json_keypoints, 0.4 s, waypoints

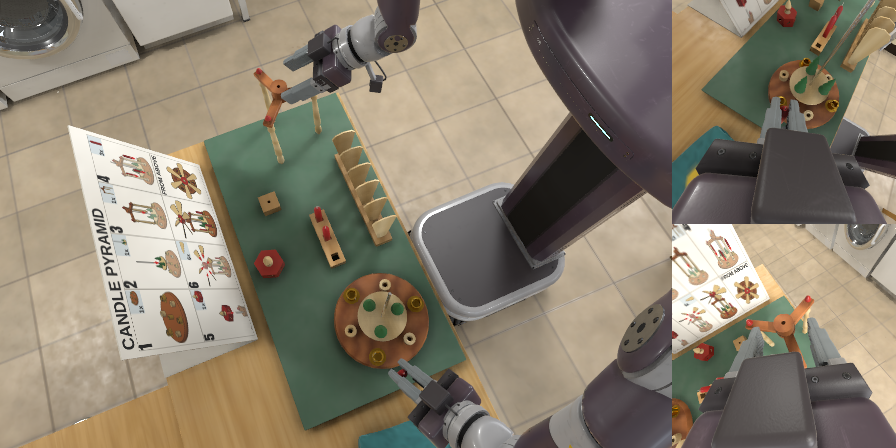R 498 -288 226, 74 -33 -58, -41 -91 0, 64. L 525 260 136, 31 -72 -63, -92 -39 0, 13. Camera 610 260 932, -10 -33 -94, -92 39 -4
{"right": {"points": [409.2, -248.7, 295.7, 515.3, -249.6, 225.6, 481.2, -326.5, 225.5]}, "left": {"points": [488.7, 346.2, 211.1, 510.3, 253.8, 135.9, 540.5, 266.6, 136.0]}}

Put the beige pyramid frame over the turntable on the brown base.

{"right": {"points": [432.8, -258.1, 277.0, 539.1, -259.6, 207.1, 505.0, -336.4, 207.5]}, "left": {"points": [489.1, 346.3, 210.4, 516.8, 256.4, 135.3, 535.2, 264.4, 135.2]}}
